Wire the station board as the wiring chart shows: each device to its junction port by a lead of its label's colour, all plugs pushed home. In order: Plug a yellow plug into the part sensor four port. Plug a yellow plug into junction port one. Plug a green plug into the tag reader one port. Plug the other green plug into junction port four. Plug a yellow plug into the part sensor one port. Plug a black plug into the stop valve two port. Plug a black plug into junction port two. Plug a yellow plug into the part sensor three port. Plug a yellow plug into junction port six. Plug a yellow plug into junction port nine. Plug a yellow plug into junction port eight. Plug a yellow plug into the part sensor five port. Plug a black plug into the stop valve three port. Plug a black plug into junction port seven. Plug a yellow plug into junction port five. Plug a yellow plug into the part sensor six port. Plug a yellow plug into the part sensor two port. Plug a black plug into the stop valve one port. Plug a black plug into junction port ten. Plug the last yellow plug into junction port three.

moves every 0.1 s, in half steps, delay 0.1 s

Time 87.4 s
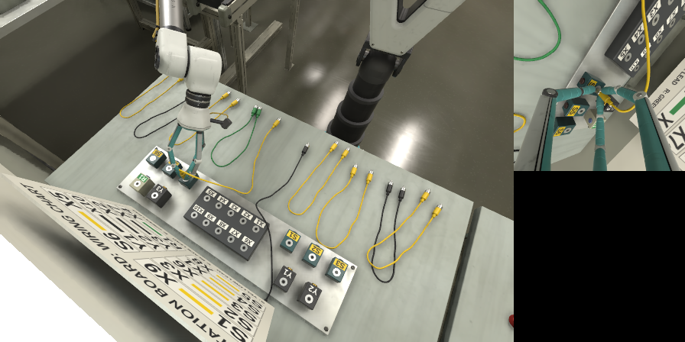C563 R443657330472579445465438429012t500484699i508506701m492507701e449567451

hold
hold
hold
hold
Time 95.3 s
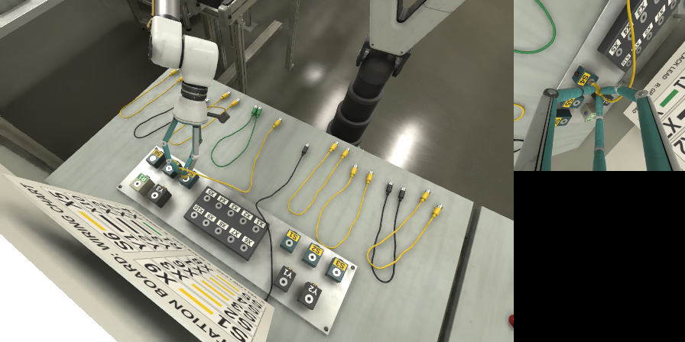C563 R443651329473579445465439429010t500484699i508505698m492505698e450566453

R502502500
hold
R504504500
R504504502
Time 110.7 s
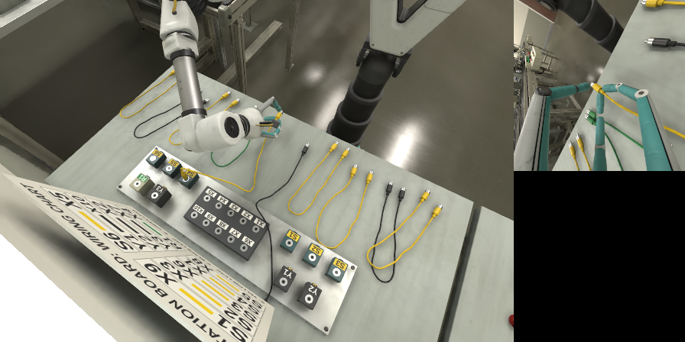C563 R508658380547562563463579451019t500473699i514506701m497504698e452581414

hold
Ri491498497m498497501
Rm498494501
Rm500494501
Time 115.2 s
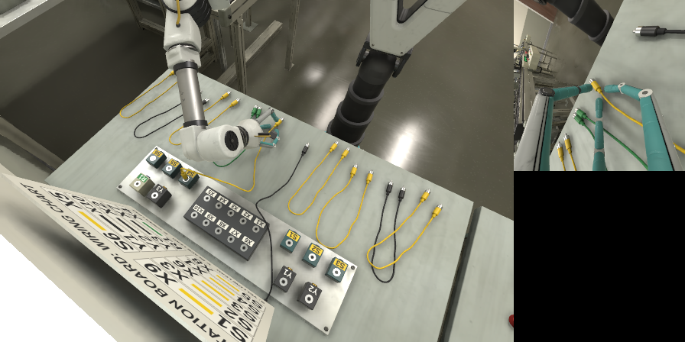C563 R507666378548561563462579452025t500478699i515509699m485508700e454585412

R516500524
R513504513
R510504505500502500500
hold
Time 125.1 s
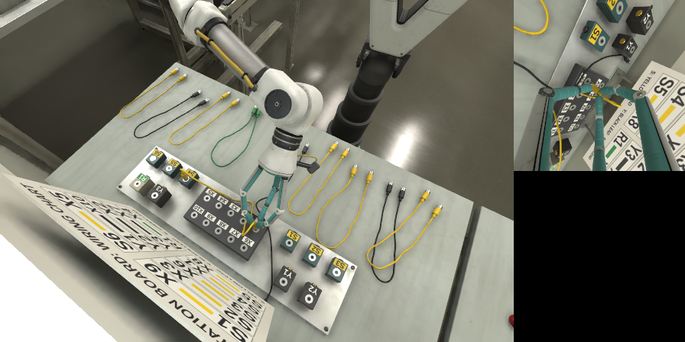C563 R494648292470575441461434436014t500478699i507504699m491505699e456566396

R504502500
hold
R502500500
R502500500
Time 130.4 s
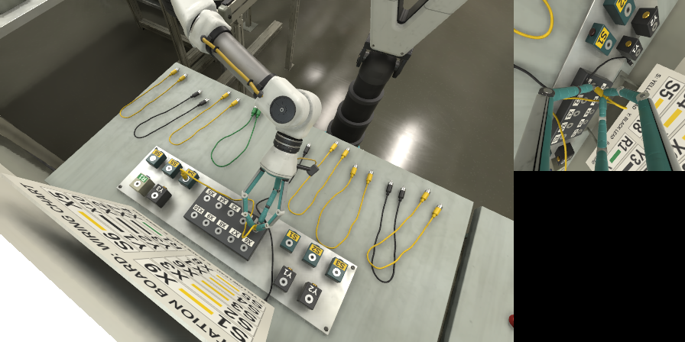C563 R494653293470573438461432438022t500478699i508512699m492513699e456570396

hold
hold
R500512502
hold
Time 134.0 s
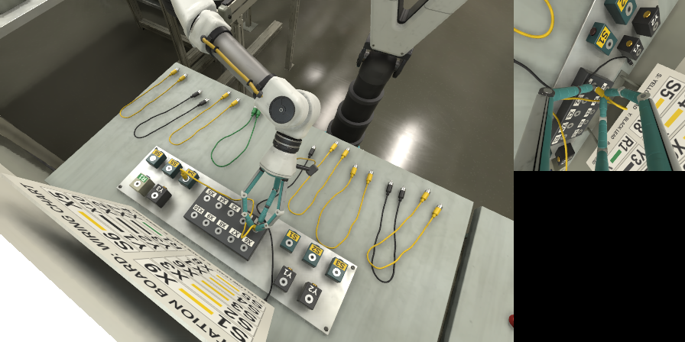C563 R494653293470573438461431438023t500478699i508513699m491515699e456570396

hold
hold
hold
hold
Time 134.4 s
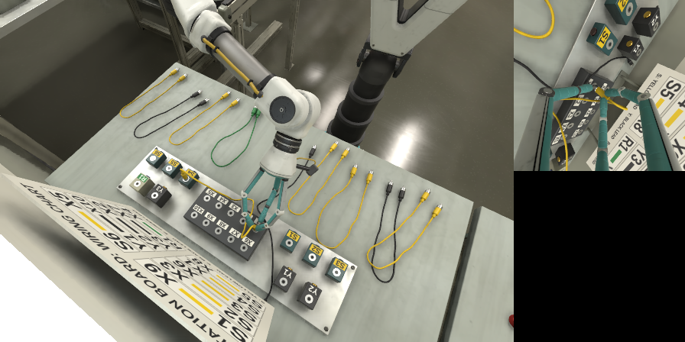C563 R494653293470572438462431438024t500478699i508514699m492515699e456570397

hold
hold
hold
hold
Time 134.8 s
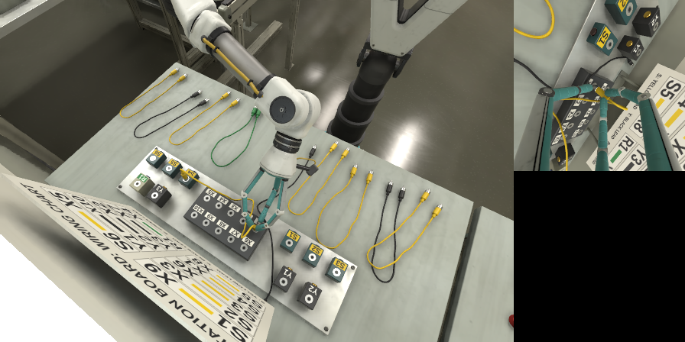C563 R494653293470572438462431438024t500478699i508514699m492515699e456570397

hold
hold
hold
hold
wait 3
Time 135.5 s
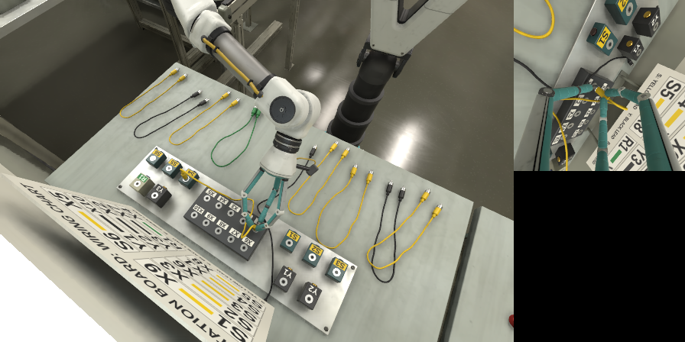C563 R494653293470572438462431438024t500478699i508514699m492515699e456570397

hold
hold
hold
hold
hold
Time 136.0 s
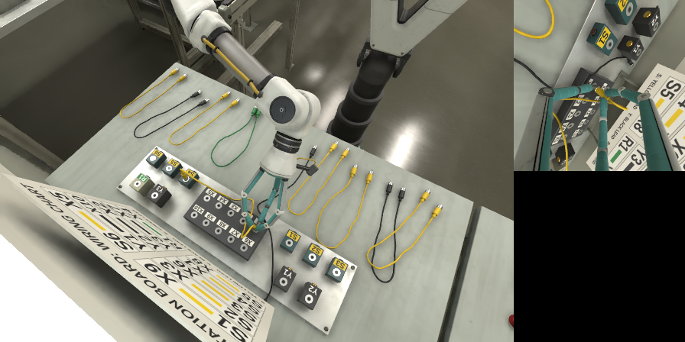C563 R494653293470572438462431438024t500478699i508514699m492515699e456570397

hold
hold
hold
hold
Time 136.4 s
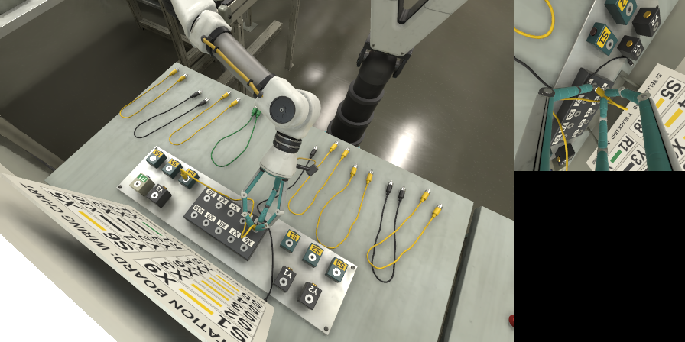C563 R494653293470572438462431438024t500478699i508514699m492515699e456570397

hold
hold
hold
hold
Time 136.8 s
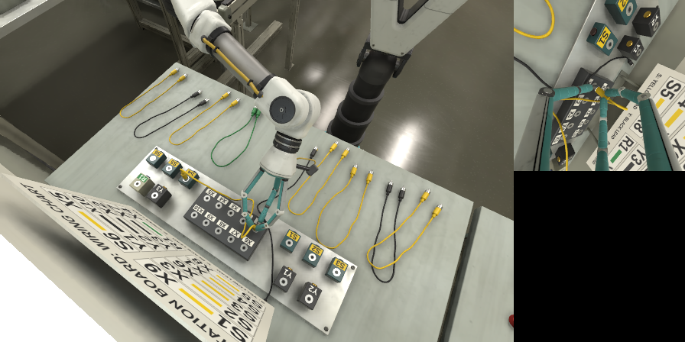C563 R494653293470572438462431438024t500478699i508514699m492515699e456570397

hold
hold
hold
hold
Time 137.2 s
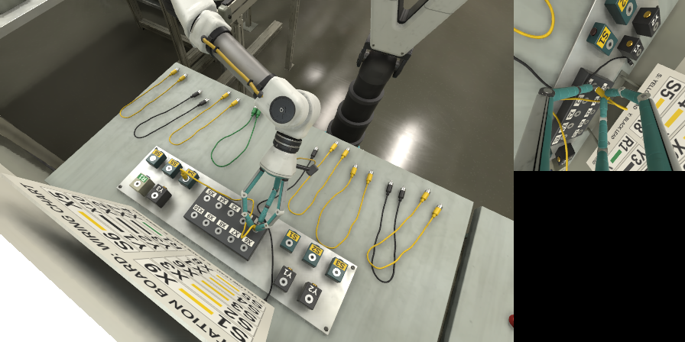C563 R494653293470572438462431438024t500478699i508514699m492515699e456570397

R502518504
hold
hold
R501516506
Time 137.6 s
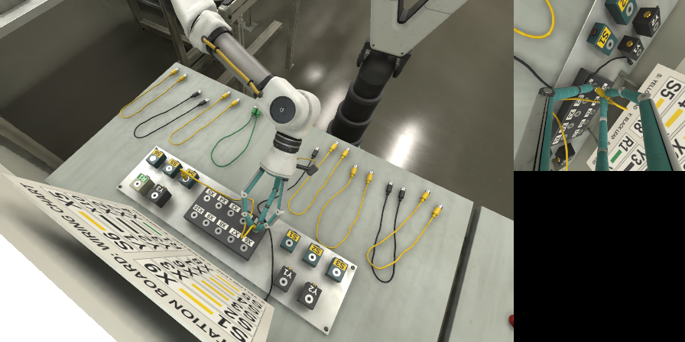C563 R494653293470572438462431439025t500478699i508514699m491516699e456571397

hold
R503516506
R504514504
hold
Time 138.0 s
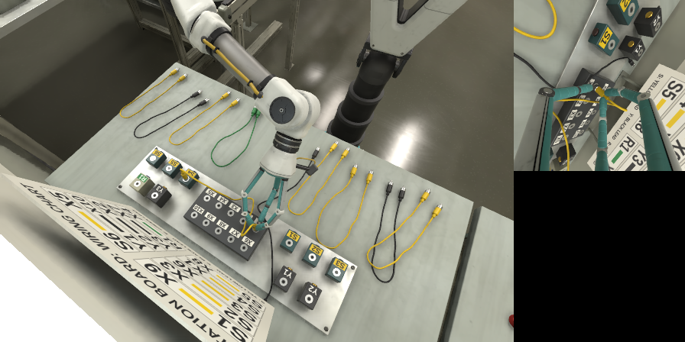C563 R494654294470573438461431438023t500478699i508513699m491514699e456571397

hold
hold
hold
hold
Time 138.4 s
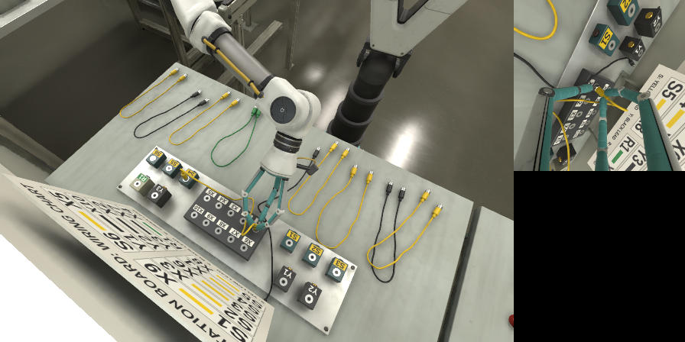C563 R494654294470573438461431438023t500478699i508513699m491514699e456571397

hold
hold
hold
hold
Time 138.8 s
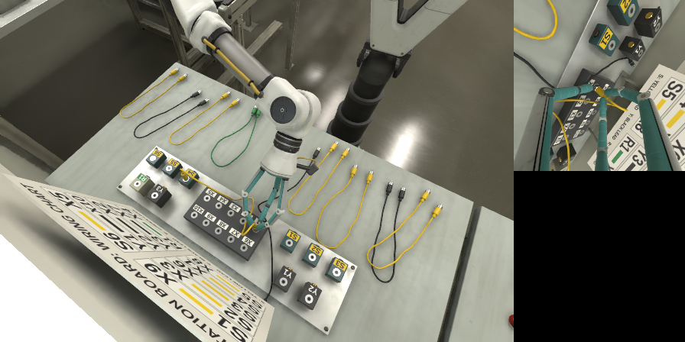C563 R494654294470573438461431438023t500478699i508513699m491514699e456571397

hold
hold
hold
hold
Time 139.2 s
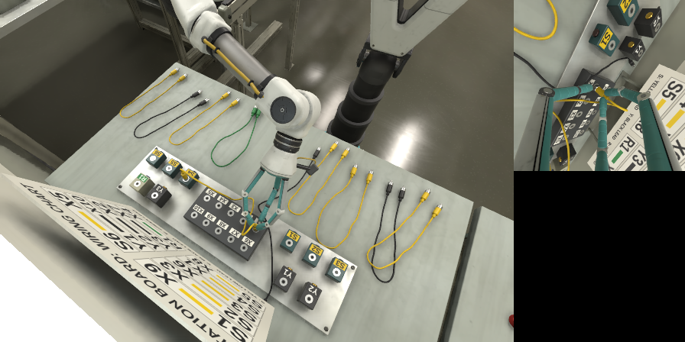C563 R495654294470573438461431438023t500478699i508513699m492514699e456571397

hold
hold
hold
hold
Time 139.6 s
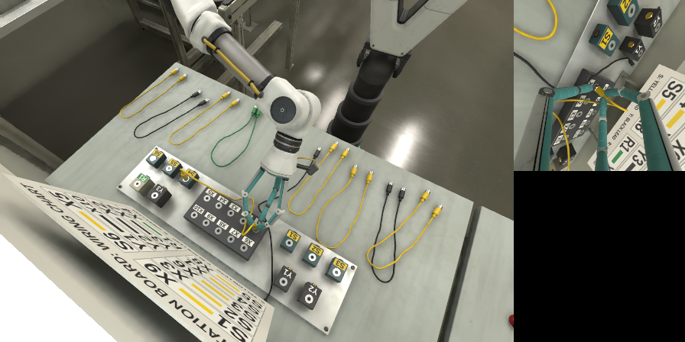C563 R495654294470573438461431438023t500478699i508513699m492514699e456571397

hold
hold
hold
hold
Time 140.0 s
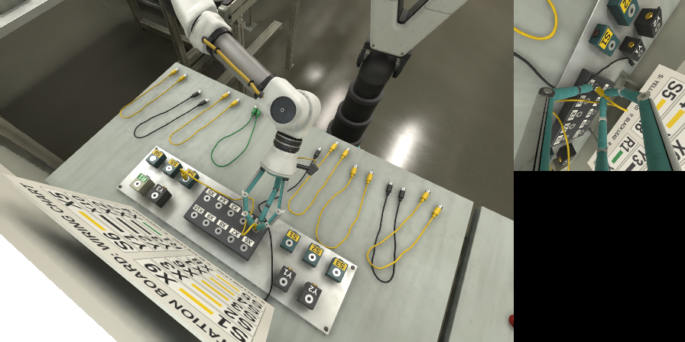C563 R495654294470573438461431438023t500478699i508513699m492514699e456571397

hold
hold
hold
hold
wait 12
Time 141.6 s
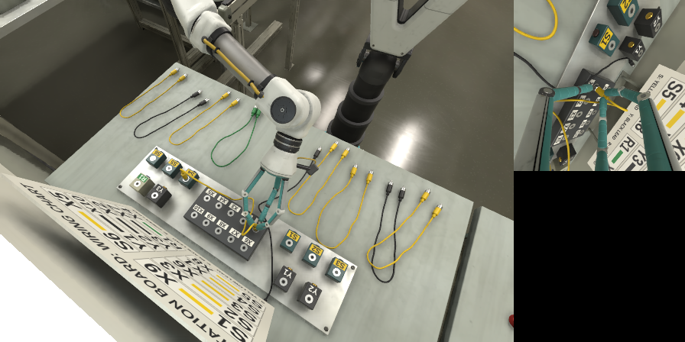C563 R495654294470573438461431438023t500478699i508513699m492514699e456571397

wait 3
R500506500
R498500498
R498494496
R499492494
R501490494
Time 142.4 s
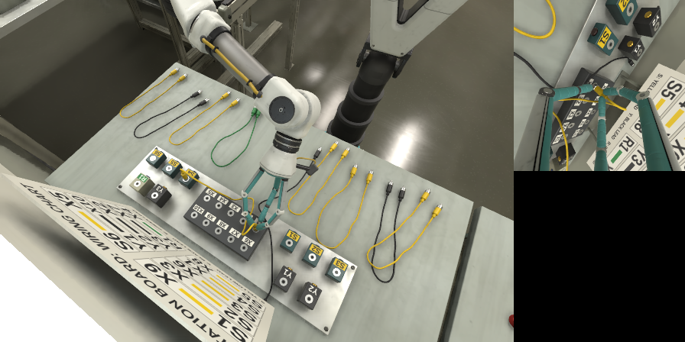C563 R494653294470573439461432438019t500478699i508509699m492510699e456570397

R500488496i493498498m505497498
R502488496m506499498
R502488498i494501499m505500499
Rm504500499
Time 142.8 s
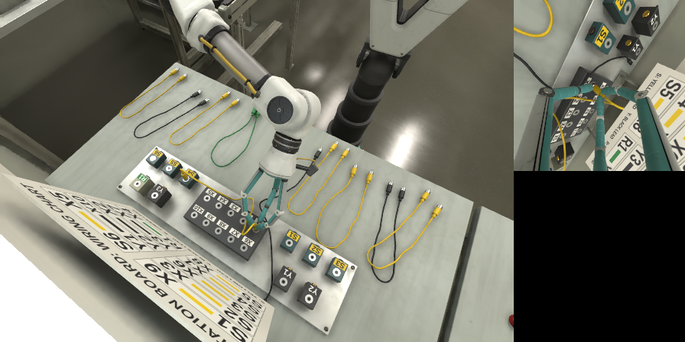C563 R494652293470574440461433437016t500478699i508506699m491507699e456569396

Ri495501499m504499499
hold
hold
hold
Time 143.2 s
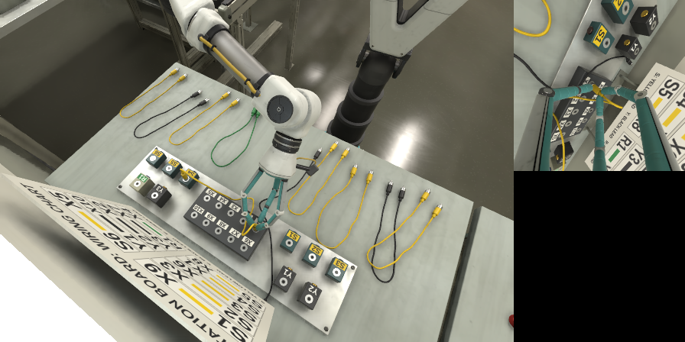C563 R494651293470574440461433437016t500478699i508506700m491506699e456569396

hold
R504496500
hold
hold
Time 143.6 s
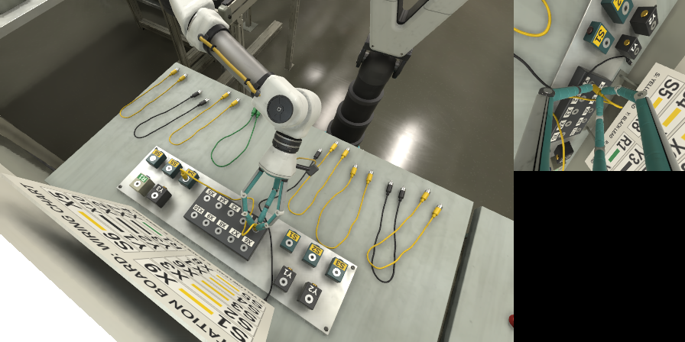C563 R494651293470574440461433437016t500478699i508506700m491506699e456569396

hold
hold
hold
hold
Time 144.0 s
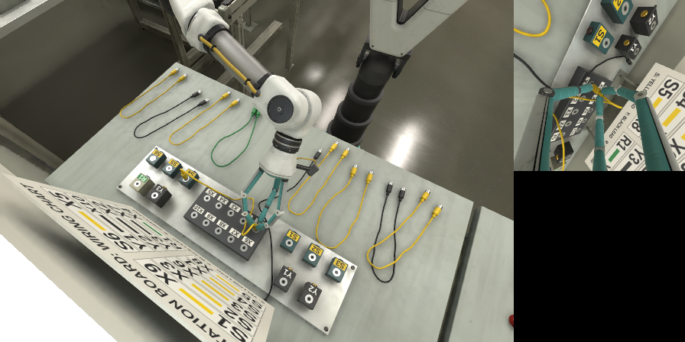C563 R494651292470574440461433437016t500478699i508506700m490506699e456569396

hold
hold
hold
hold
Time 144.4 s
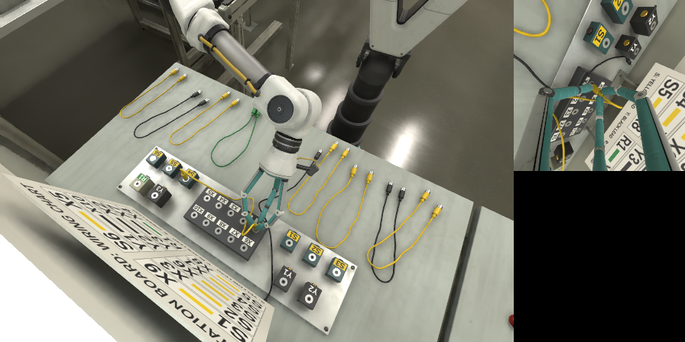C563 R494651292470574439461433437016t500478699i508506700m490506699e456569396

hold
hold
hold
hold
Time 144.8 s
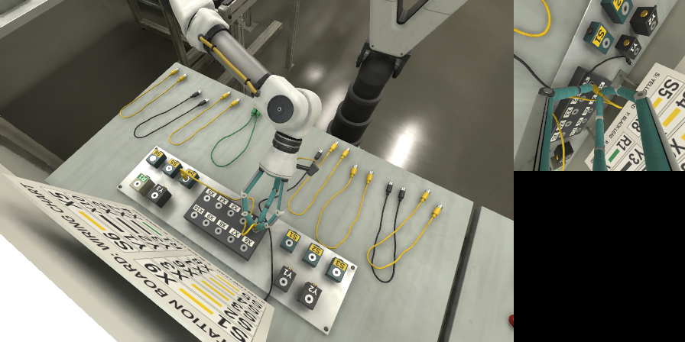C563 R494651292470574439461433437016t500478699i508506700m490506699e456569396

hold
hold
hold
hold
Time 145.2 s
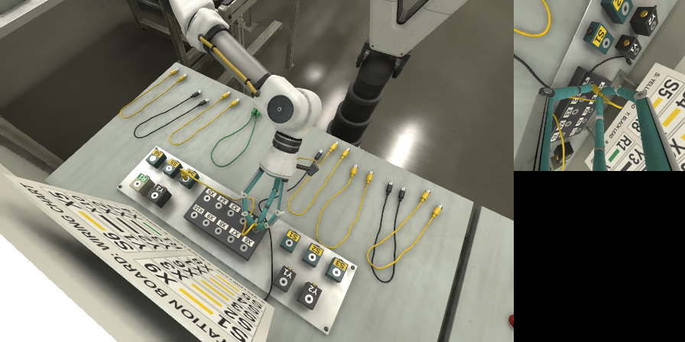C563 R494651292470574439461433437016t500478699i508506700m490506699e456569396

hold
hold
hold
hold
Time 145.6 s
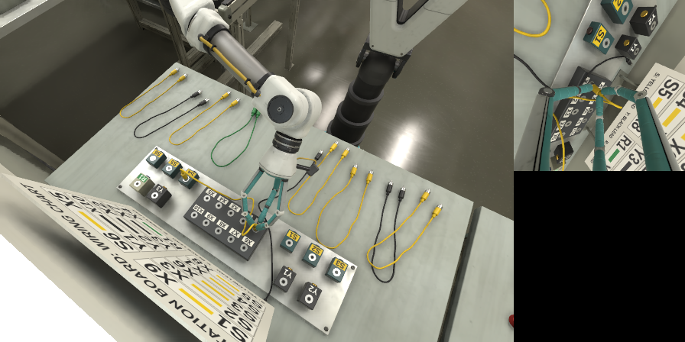C563 R494651292470574439461433437016t500478699i508506700m490506699e456569396

hold
hold
hold
hold
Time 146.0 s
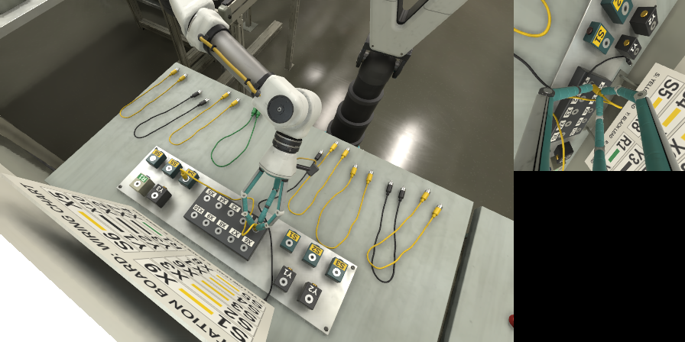C563 R494651292470574439461433437016t500478699i507506700m490506699e456569396

hold
hold
hold
hold
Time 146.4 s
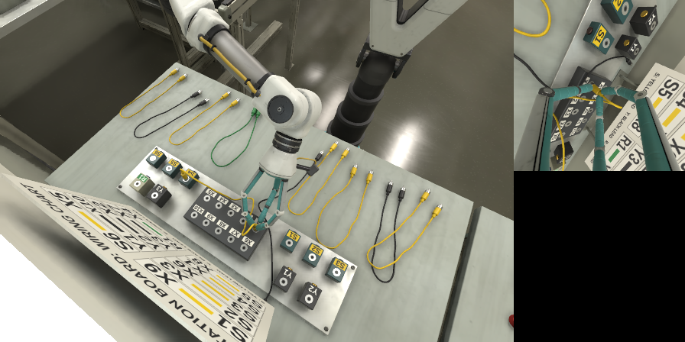C563 R494651292470574439461433437016t500478699i508506700m490506699e456569396

hold
Ri504502500m498501500
Ri503502499m496502500
hold
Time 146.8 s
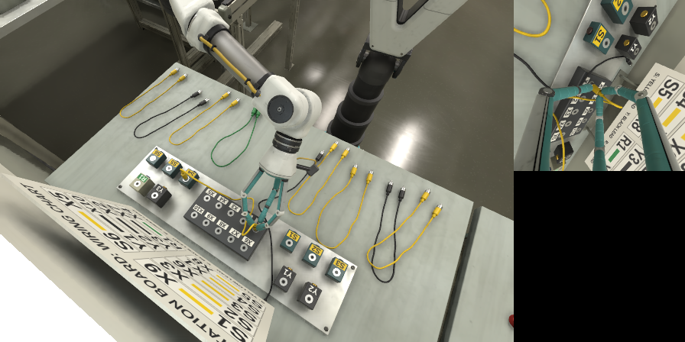C563 R494651292470574439461433437018t500478699i509507699m489506699e456569396

Ri503501500
hold
Ri502500501
hold
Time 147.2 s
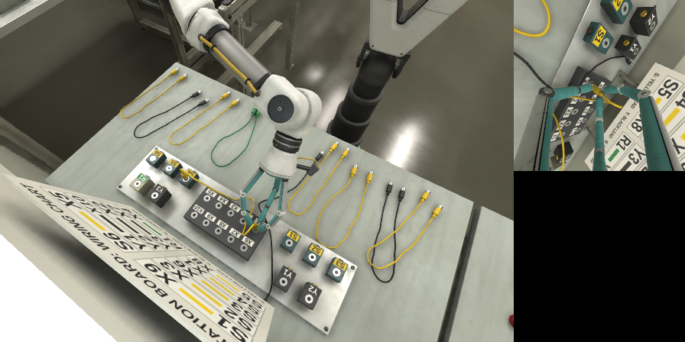C563 R494651292470574439461433437022t500478699i512509699m487508699e456569396

Ri501499500
hold
hold
hold
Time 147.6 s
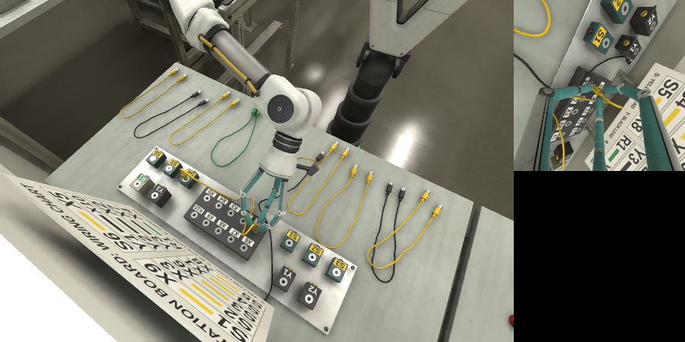C563 R494651292470574439461433437022t500478699i513508699m487508699e456569396

hold
hold
R507484515
R511472533
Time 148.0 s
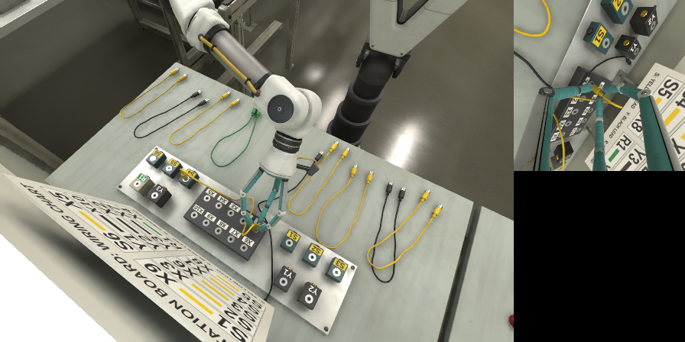C563 R494651293470574439461433437022t500478699i513508699m487508699e456569396

R512456562
R512450584502500498500
R505454589515498495500
R499462584527498491500
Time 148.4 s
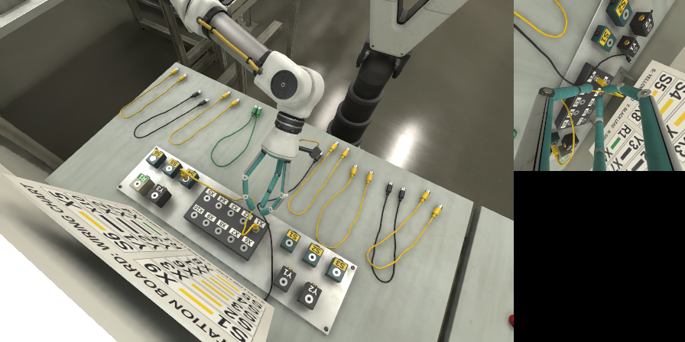C563 R495645303470574440461433437022t500478699i513508699m487508699e454566402

R494474576538496486500
R491480573542494484500
R491486573544494482500
R489486573542494482500
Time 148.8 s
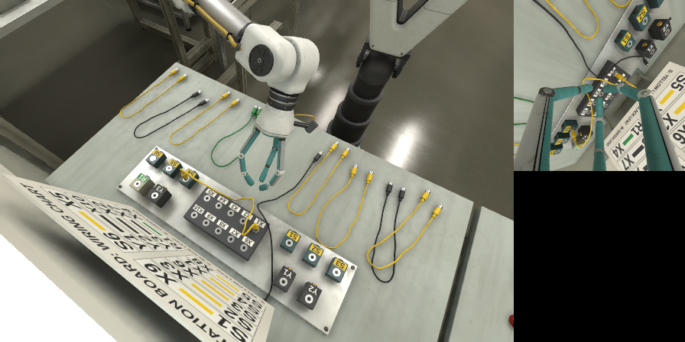C563 R494641317478587456458450424023t500478699i513508699m487508699e451561411

R489490573542494482500
R487492573542494482500
R486498577544494484500
R488502577544494484500
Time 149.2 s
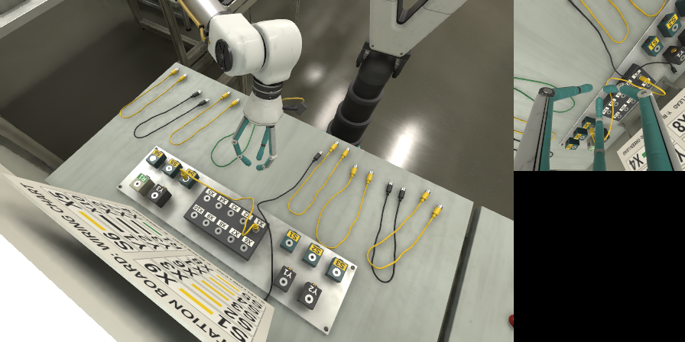C563 R492641331488597478457475413023t500478699i513508699m487508699e450559418

R488506575542494484500e496498520
R491508573542494482500
R491510571542496482500
R491512571542496484500
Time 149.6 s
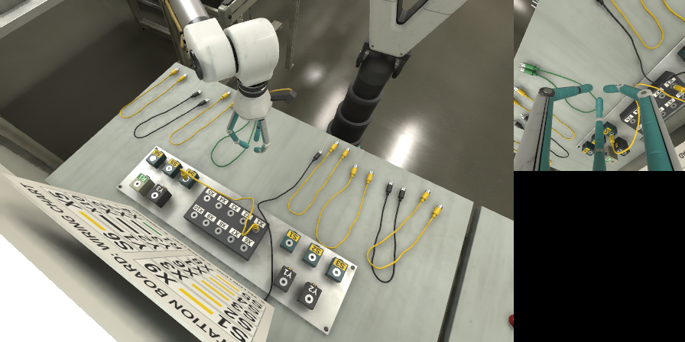C563 R491642346499600502459501409023t500478699i513508699m487508699e449559421

R491518571544494484500
R491520571542494484500
R495526570544494484500
R497530570542494484500
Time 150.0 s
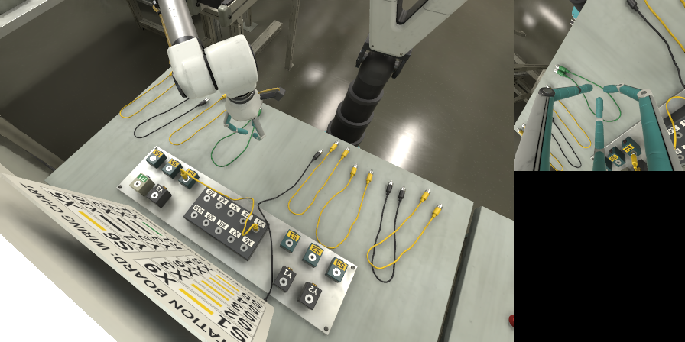C563 R489645359508596526464527411023t500478699i513508699m487508699e449561421

R497532570542494484500
R497536570542494484500
R497540568542494484500
R500544564542494484500e507532473
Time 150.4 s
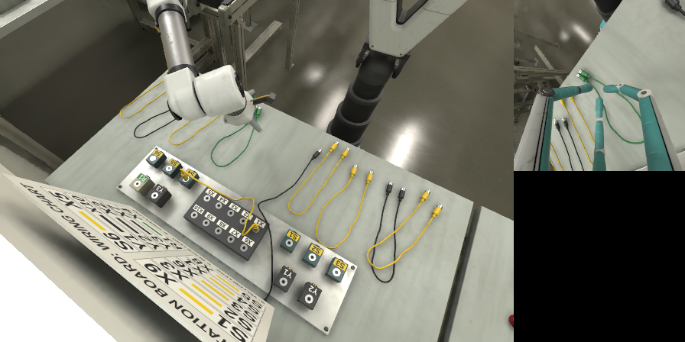C563 R489651373515586549470552420023t500478699i513508699m487508699e449565419

R504548559542494484500
R508548555542494484500
R511546545535496488500
R510538535527496491500
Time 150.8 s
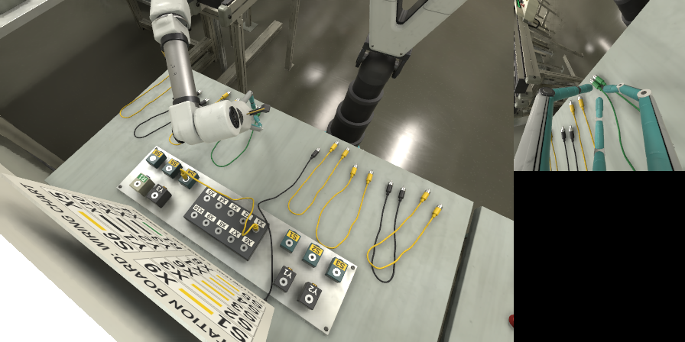C563 R489658384521569569479572434023t500478699i513508699m487508699e451571413

R508524519
R505510509506498497500
R504502502
R504498500500500500500
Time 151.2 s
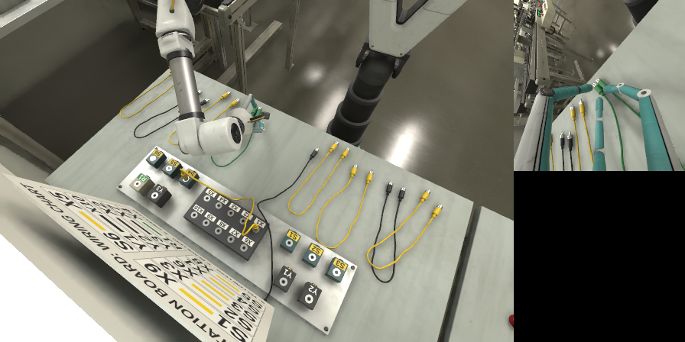C563 R490662388522562576483579441023t500478699i513508699m487508699e452576409

hold
hold
hold
hold
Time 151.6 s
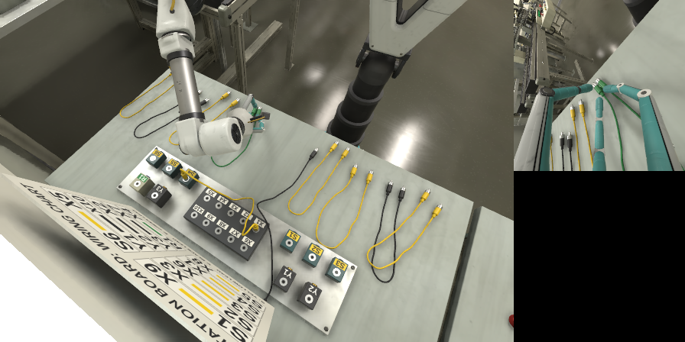C563 R490662387522562576483579441023t500478699i513508699m487508699e452576409

hold
hold
hold
hold
